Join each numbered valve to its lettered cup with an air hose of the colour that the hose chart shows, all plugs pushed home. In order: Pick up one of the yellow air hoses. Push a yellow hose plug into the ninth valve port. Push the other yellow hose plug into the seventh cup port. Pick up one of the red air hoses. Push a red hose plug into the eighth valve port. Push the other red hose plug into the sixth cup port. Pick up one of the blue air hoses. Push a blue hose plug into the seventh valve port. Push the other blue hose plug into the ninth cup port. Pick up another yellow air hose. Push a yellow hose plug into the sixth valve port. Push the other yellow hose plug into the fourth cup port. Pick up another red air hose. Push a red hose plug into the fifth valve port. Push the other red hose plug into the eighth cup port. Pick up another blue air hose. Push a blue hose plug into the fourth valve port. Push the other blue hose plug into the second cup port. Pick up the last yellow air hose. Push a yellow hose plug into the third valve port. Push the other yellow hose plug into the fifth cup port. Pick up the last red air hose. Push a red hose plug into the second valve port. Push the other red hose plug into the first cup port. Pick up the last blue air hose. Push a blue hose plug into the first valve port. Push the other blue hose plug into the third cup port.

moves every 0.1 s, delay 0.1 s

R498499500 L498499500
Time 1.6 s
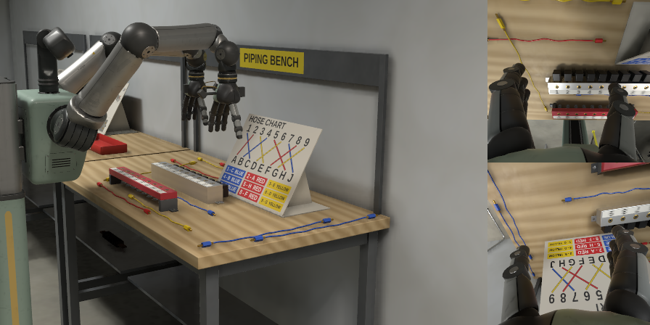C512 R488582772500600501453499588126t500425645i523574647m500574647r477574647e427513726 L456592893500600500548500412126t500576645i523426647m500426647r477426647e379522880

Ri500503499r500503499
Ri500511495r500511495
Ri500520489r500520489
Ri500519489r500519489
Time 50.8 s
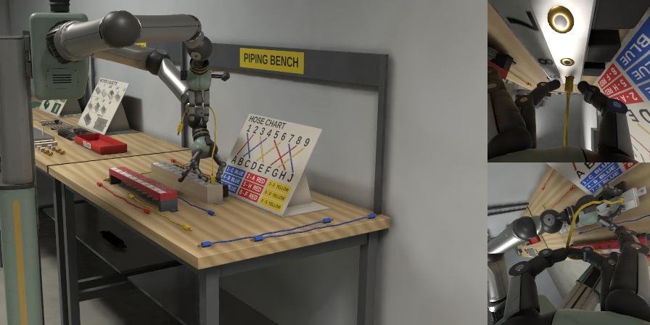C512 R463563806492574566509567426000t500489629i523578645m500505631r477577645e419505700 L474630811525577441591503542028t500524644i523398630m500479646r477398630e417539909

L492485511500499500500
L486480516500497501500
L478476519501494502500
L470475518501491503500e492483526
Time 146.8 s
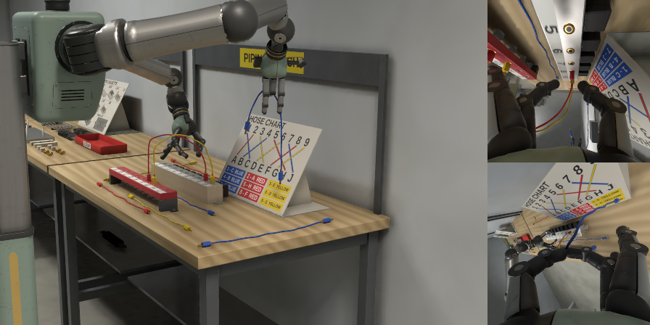C512 R515550764486577562517563425000t500488629i523579645m500503631r477578645e495499648 L454616841527577442590500543029t500524645i523400631m500478646r477400631e375524843

R468491541501502501500
R470492542501502500500
R472492543
R473492544501502500500
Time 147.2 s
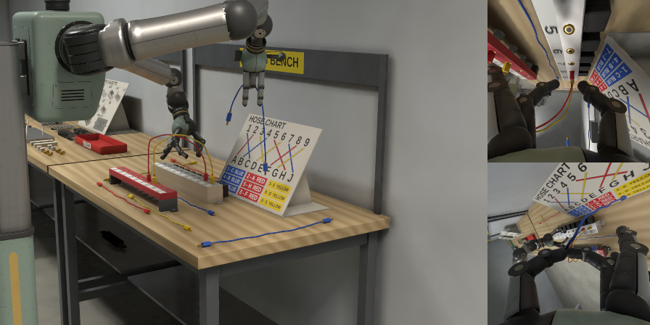C512 R502546782488576563514565425000t500488629i523579645m500503631r477578645e495498661 L454616841527577442590500543029t500524645i523400631m500478646r477400631e375524843

R474492545501502500500
R474493544502502500500
R473494541
R470495539501502500500
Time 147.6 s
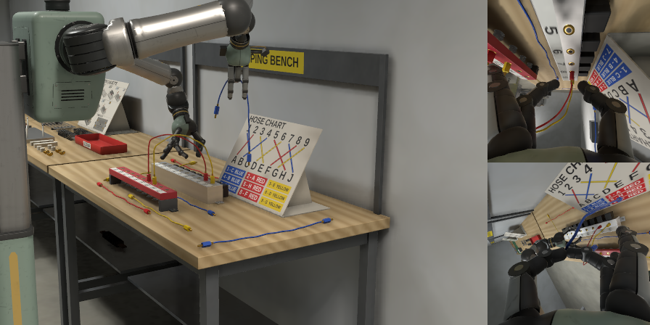C512 R491544803489576565512566425000t500488629i523579645m500503631r477578645e491496679 L453616841527577442590500543029t500524645i523400631m500478646r477400631e375524843

R468497535501502500500
R465500531
R463503527501501500500
R462505524501502500500
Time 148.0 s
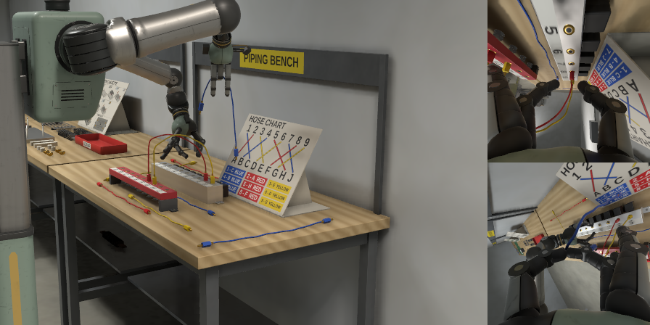C512 R477544819490575565511566426000t500488629i523579645m500503631r477578645e485495694 L453616841527577442590500543029t500524645i523400631m500478646r477400631e375524843

R464508519
R465510514
R467513510501500500500
R470515506
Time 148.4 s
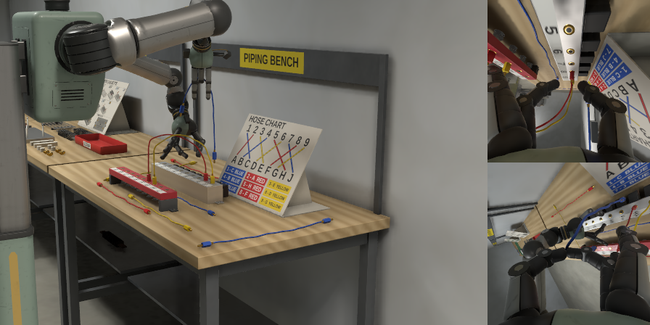C512 R461548827491575566510566426000t500488629i523579645m500503631r477578645e479497704 L453616841527577442590500543029t500524645i523400631m500478646r477400631e375524843

R475515503501501500500
R478514501
R482513500
R486512500
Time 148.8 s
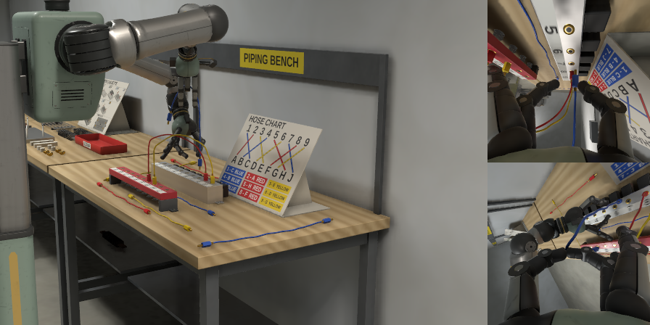C512 R450556830492574567509567426000t500488629i523579645m500503631r477578645e476502709 L454616841527577442590500543029t500524645i523400631m500478646r477400631e375524843

R492511499
R496509498
R498506498
R499505498
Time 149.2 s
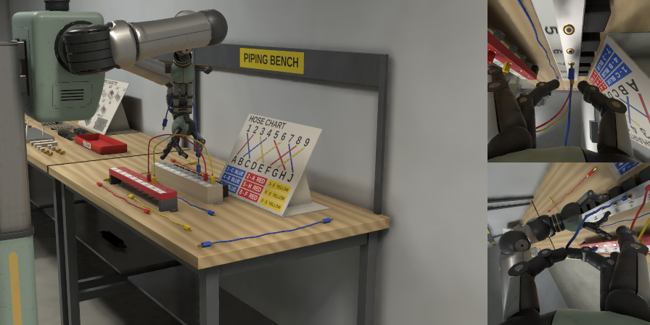C512 R448560830492574567509567426000t500488629i523579645m500503631r477578645e476504710 L454616841527577442590500543029t500524645i523400631m500478646r477400631e375524843

R499503498
R499502498
hold
hold
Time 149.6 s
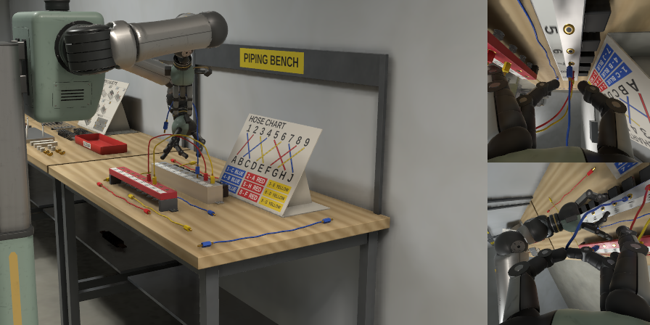C512 R447562830492574566509567426000t500488629i523579645m500503631r477578645e476505710 L454616841527577442590500543029t500524645i523400631m500478646r477400631e375524843

hold
hold
hold
hold
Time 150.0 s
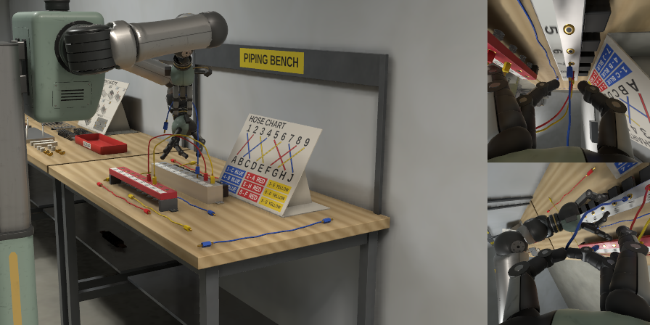C512 R447562830492574567509567426000t500488629i523579645m500503631r477578645e476505710 L454616841527577442590500543029t500524645i523400631m500478646r477400631e375524843

hold
hold
hold
L499498498
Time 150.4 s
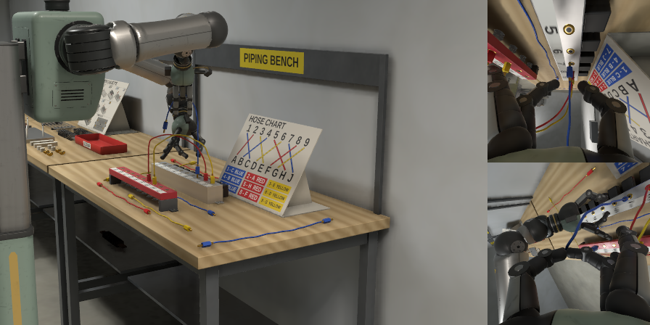C512 R447562830492574567509567426000t500488629i523579645m500503631r477578645e476505710 L454616841527577442590500543029t500524645i523400631m500478646r477400631e375524843

hold
hold
hold
hold
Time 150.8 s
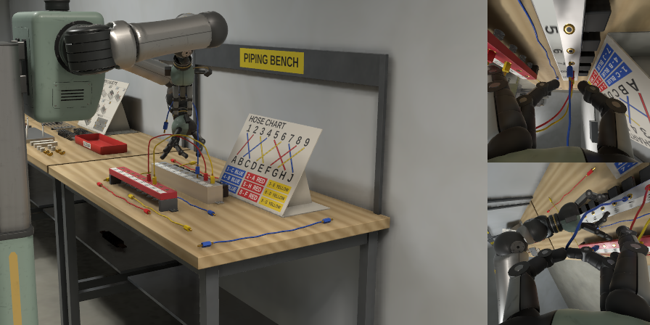C512 R447562830492574567509567426000t500488629i523579645m500503631r477578645e476505710 L453616841527577442590500543029t500524645i523400631m500478646r477400631e375524843

hold
hold
hold
hold
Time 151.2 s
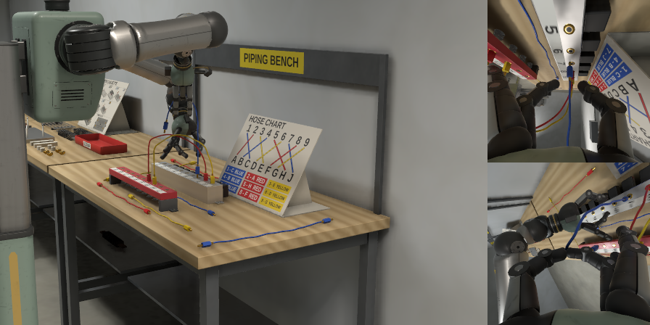C512 R448562830492574567509567426000t500488629i523579645m500503631r477578645e476505710 L453616841527577442590500543029t500524645i523400631m500478646r477400631e375524843

hold
L501504493500497501500
L503509489500493502500
L505514485500489503500
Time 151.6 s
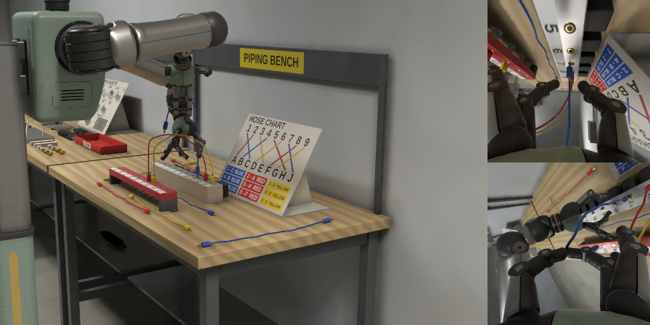C512 R448562830492574567509567426000t500488629i523579645m500503631r477578645e476505710 L454617839528577443589501545029t500524645i523400631m500478646r477400631e374524844

L507516482500487503500
L507514483500491502500
L506510486500496501500t500498500i500497498r500497498
L505506489t500495500m500504501e508502499
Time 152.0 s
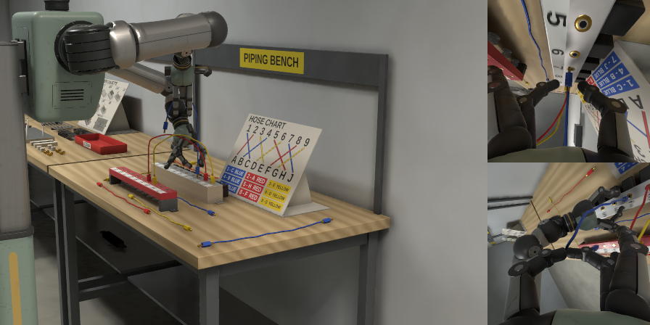C512 R447562830492574567509567426000t500488629i523579645m500503631r477578645e476505710 L457624833533578447581505558028t500523645i523399631m500478646r477399631e370530844

L504504492m500507501
L502501495t500495500m500510500
Lt500495500m500506500
Lt500495500m500504500
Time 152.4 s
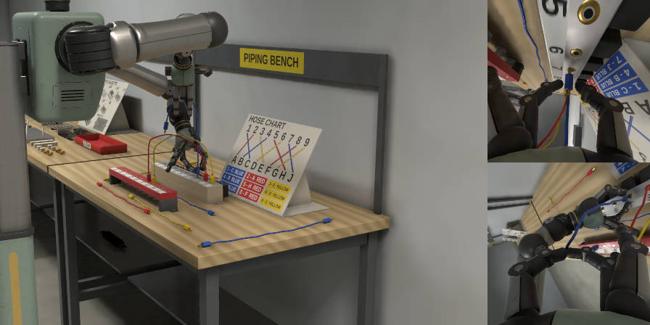C512 R448562830492574567509567426000t500488629i523579645m500503631r477578645e476505710 L459626831534578447581504558016t500519645i523398629m500485647r477398629e371530843

Lt500497499m500505498
Lt500489496i500504503m500518492r500504503
Lt500480490i500506505m500531482r500506505
Lt500474486i500506505m500536477r500506505
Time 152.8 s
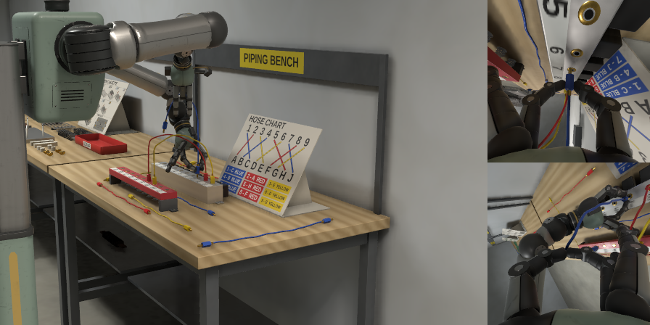C512 R447562830492574567509567426000t500488629i523579645m500503631r477578645e476505710 L459626831534578447581504558008t500515644i523400631m500489646r477400631e371530843

Li500506505r500506505
R500498498 L499496498501501500500t500476487i500506505r500506505
R501496498 L500493498501502499500i500507505r500507505
R502494497 L502493497500507498500i500507504r500507504
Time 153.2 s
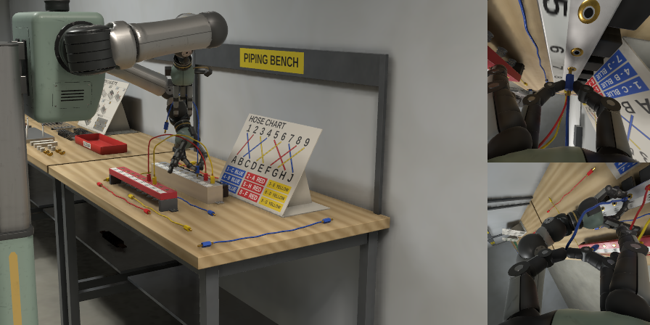C512 R448561830492574567509567426000t500488629i523579645m500503631r477578645e476505710 L459625831533578447582504557007t500514644i523407637m500490645r477407637e371530844

R502494496 L503495496500512497500i500507504r500507504
R502495496 L503497496500512497500i500507504r500507504
R502496497 L502498497500509498500i500507504r500507504
L501498497500505499500
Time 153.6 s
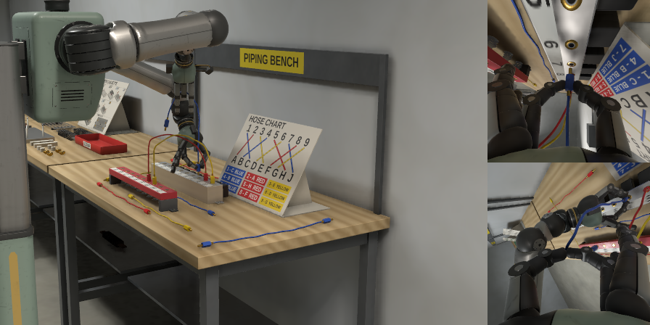C512 R449559829492574567509567426000t500488629i523579645m500503631r477578645e477504709 L460624830528577442590501544007t500514644i523415642m500490645r477415642e377528842

hold
Li500503501r500503501
hold
hold
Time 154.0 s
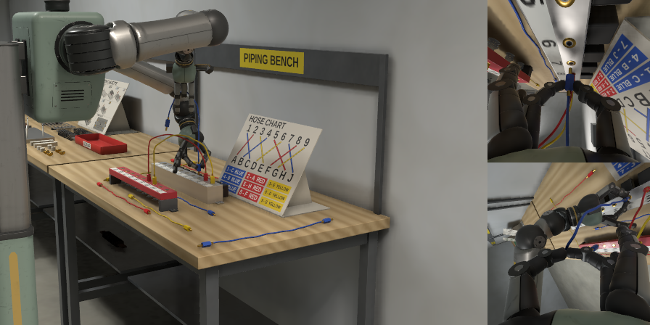C512 R449559829492574567509567426000t500488629i523579645m500503631r477578645e477504709 L460623830527577442591500542007t500514644i523421644m500490645r477421644e379528842

hold
hold
hold
hold
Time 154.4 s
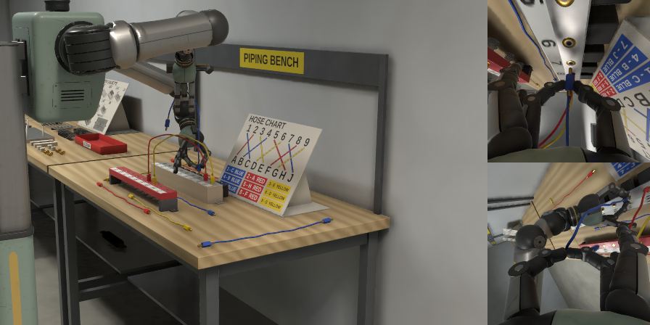C512 R449559829492574567509567426000t500488629i523579645m500503631r477578645e477504709 L460623830527577442591500542007t500514644i523421645m500490645r477421645e379528842

hold
hold
hold
hold
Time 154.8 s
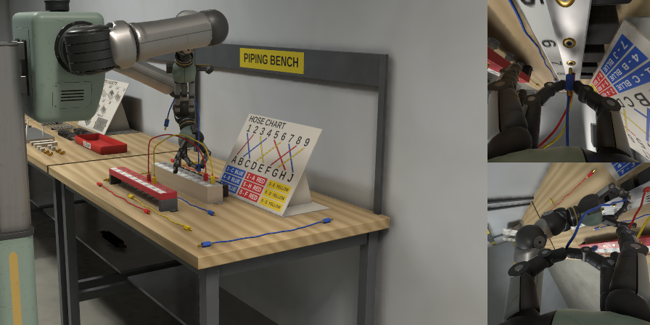C512 R449559829492574567509567426000t500488629i523579645m500503631r477578645e477504709 L460623830527577442591500542007t500514644i523421645m500490645r477421645e379528842

hold
hold
hold
hold
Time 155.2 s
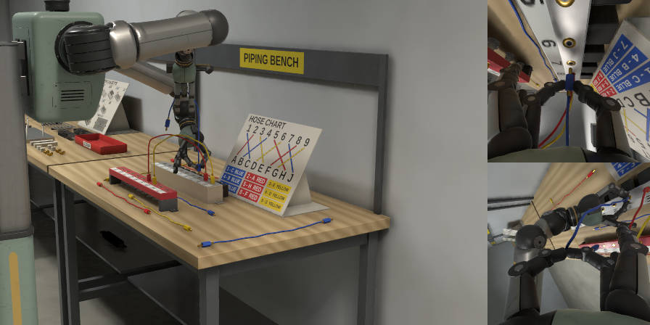C512 R449559829492574567509567426000t500488629i523579645m500503631r477578645e477504709 L460623830527577442591500542007t500514644i523421645m500490645r477421645e379528842

hold
hold
R499500498 L500501499499500500500
R499502498 L501504499499500501500
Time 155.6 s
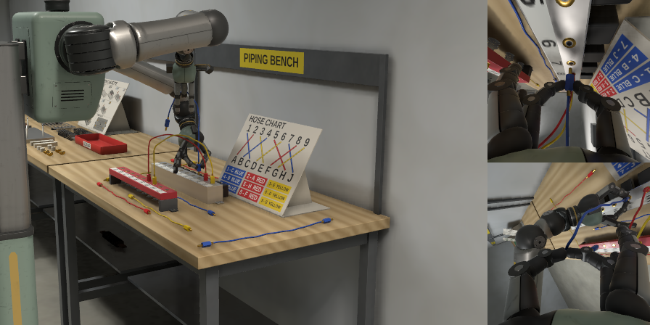C512 R449559829492574567509567426000t500488629i523579645m500503631r477578645e477504709 L460623830527577442591500542007t500514644i523421645m500490645r477421645e379528842

R500505498 L500507498499500501500
R500506498 L499507498
R499506498 L499507499
R499505498 L499507498
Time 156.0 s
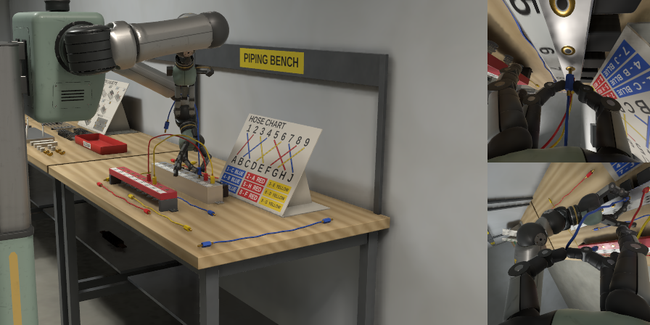C512 R449562829492574567509567426000t500488629i523579645m500503631r477578645e477505709 L460627830526576440591502542006t500514644i523421645m500490645r477421645e381530841

R499506498 L497509499
R500506498 L497511500
R500505499 L497512499
R500504499 L496514499
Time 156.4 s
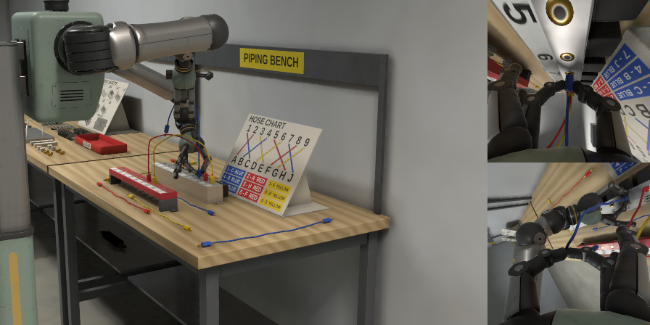C512 R449564829492574567509567426000t500488629i523579645m500503631r477578645e477507709 L460629830527576440591501542006t500513643i523421645m500489645r477421645e382531840

L496514499
hold
L497507499
L498504499t500479490i500501501m500533480r500501501
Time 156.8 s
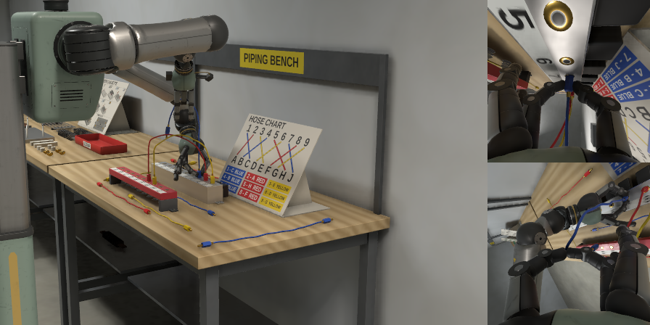C512 R449565829492574567509567426000t500488629i523579645m500503631r477578645e477508710 L460630830527575440591501542006t500513643i523421645m500489645r477421645e383532840

L498502499t500484493m500527486
L498500498t500487495m500523489
L499500498t500489496m500520491
Lt500491497m500516493
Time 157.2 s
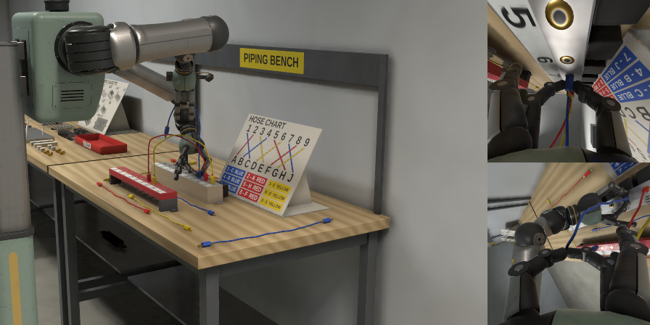C512 R449566829492574567509567426000t500488629i523579645m500503631r477578645e477508710 L460630830526576440591502542007t500514644i523422645m500489646r477422645e383532840

Lt500493497m500513494
R500499498 Lt500494498m500510496
Lt500496498m500508497
Lt500496499i500499499r500499499
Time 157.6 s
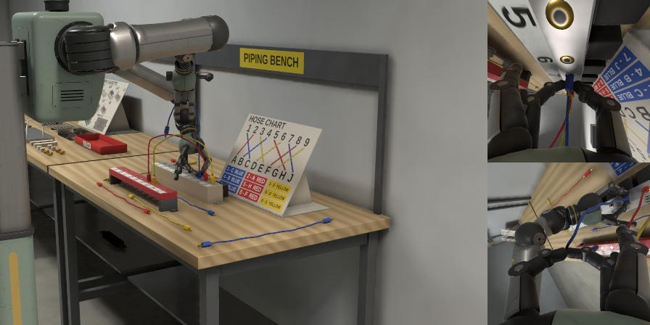C512 R449565829492574567509567426000t500488629i523579645m500503631r477578645e477508709 L460630830526576440591502542008t500514644i523422646m500489646r477422646e383532840

Li500498499m500508498r500498499
Lm500508497
Lt500495498m500509497
Lt500496498i500499499m500508497r500499499
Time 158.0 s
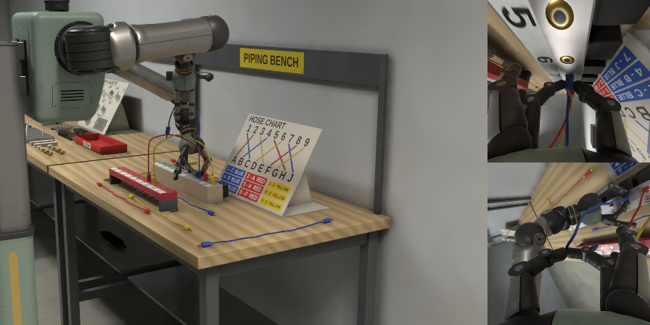C512 R449565829492574567509567426000t500488629i523579645m500503631r477578645e477508709 L460630830526576440591502542009t500515644i523420645m500489646r477420645e383532840

Lt500497499i500498499m500506498r500498499
Li500496498r500496498
Lt500496499m500507498
Lt500495499i500499499m500508497r500499499
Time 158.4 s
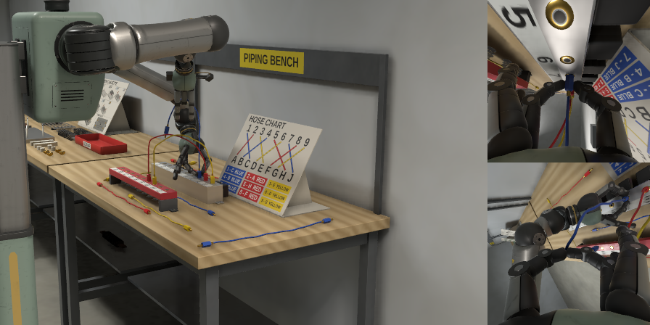C512 R449565829492574567509567426000t500488629i523579645m500503631r477578645e477508709 L460630830526576440591502542009t500515644i523418643m500488646r477418643e383532840

Li500501500r500501500
hold
Lt500497499i500499500m500507498r500499500
Lt500498499i500497499m500505498r500497499
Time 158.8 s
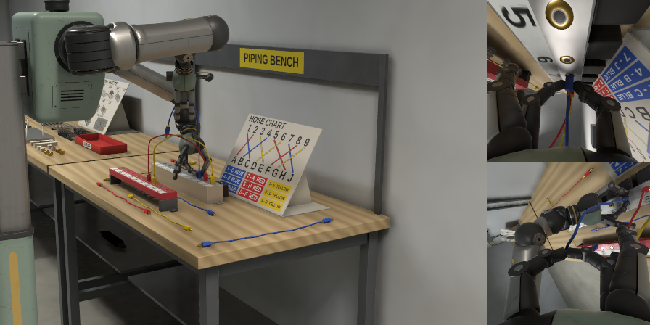C512 R449565829492574567509567426000t500488629i523579645m500503631r477578645e477508709 L460630830526576440591502542009t500515644i523418643m500488646r477418643e383532840

Li500495497m500504499r500495497
Lt500499499i500493496m500503499r500494496
Lt500498500i500493496m500504499r500493496
Lt500497499i500497498m500506498r500496498
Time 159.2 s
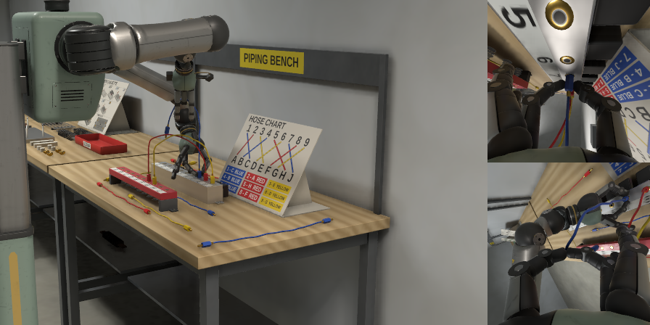C512 R449566829492574567509567426000t500488629i523579645m500503631r477578645e477508709 L460630830526576440591502542010t500515644i523412640m500488646r477413640e383532840

Lt500495498i500502501m500509497r500502501
Li500505503r500505503
Lt500496499i500506503m500507498r500505503
Li500504502r500504502
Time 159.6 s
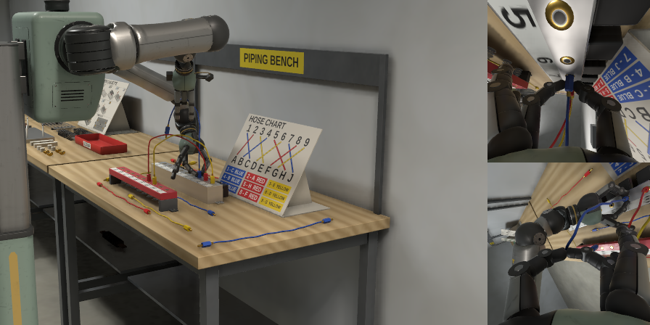C512 R449565829492574567509567426000t500488629i523579645m500503631r477578645e477508709 L460630830526576440591502542009t500515644i523413640m500489646r477413640e383532840

Lm500506498r500502501
Lt500497499i500499500
Lt500498499i500497499m500504498r500497499
Li500495497m500503499r500495497
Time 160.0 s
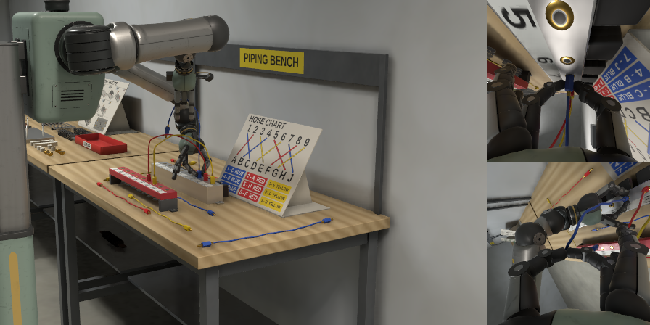C512 R449565829492574567509567426000t500488629i523579645m500503631r477578645e477508709 L460630830526576440591502542009t500515644i523415642m500488646r477416642e383532840

Li500494496r500494496
Li500497498m500503499r500497498
Lt500499500i500501501m500501500r500501501
Lt500501500i500504502m500499500r500503502
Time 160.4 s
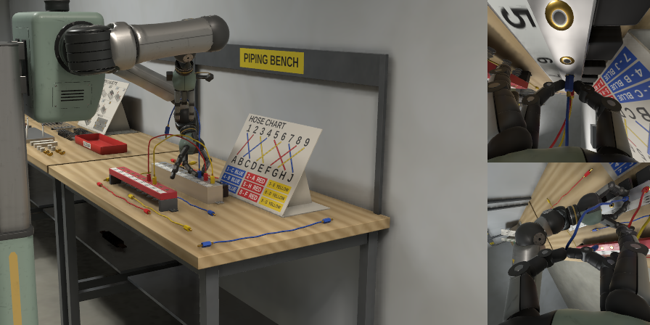C512 R449566829492574567509567426000t500488629i523579645m500503631r477578645e477508709 L460630830526576440591502542010t500515644i523410639m500488646r477410639e383532840

L499500498
Lt500501500i500502501m500499500r500502501
Lt500501500m500499500
Lt500504500m500497500
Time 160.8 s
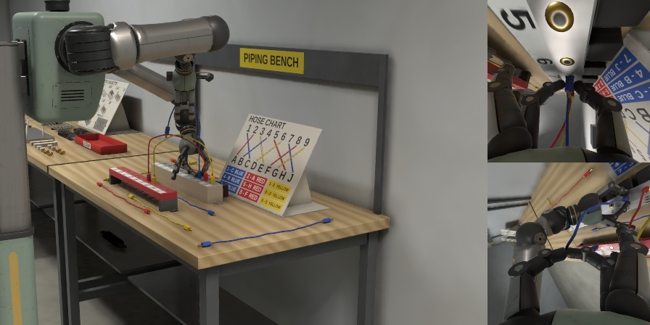C512 R449566829492574567509567426000t500488629i523579645m500503631r477578645e477508709 L460630830526576440591502542013t500517644i523414641m500487647r477413641e383532840

Lt500507500i500495497m500492500r500495497
Li500490494r500490493
Li500488492r500488492
Li500490493r500490492
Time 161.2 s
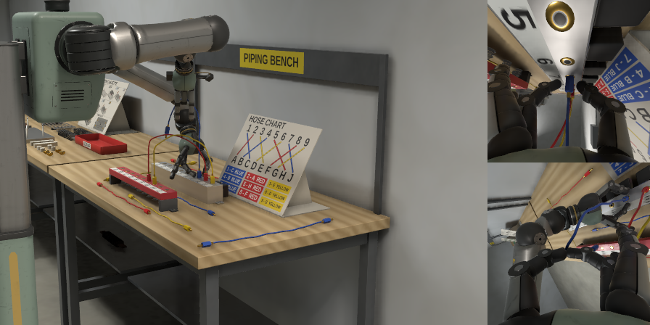C512 R449565829492574567509567426000t500488629i523579645m500503631r477578645e477508709 L460630830526576440591502542025t500522644i523406636m500480647r477407637e383532840

Li500494495r500494495
Lm500499500r500497498
Li500498498r500498498
L499499499i500499499r500496497
